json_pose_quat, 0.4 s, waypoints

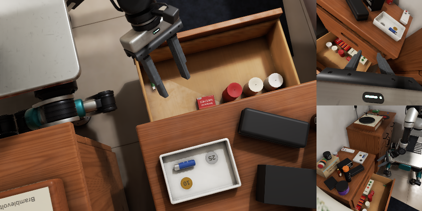R 496 -275 543, 20 -67 -72, -87 -45 18, 60. Camera 412 -449 1376, 4 15 -99, 97 -25 0
{"arm": {"position": [0.496, -0.275, 0.543], "rotation": [0.261, 0.808, -0.453, 0.270], "gripper": 0.060}}

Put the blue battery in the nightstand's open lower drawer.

{"arm": {"position": [0.479, -0.361, 0.605], "rotation": [0.303, 0.700, -0.570, 0.305]}}
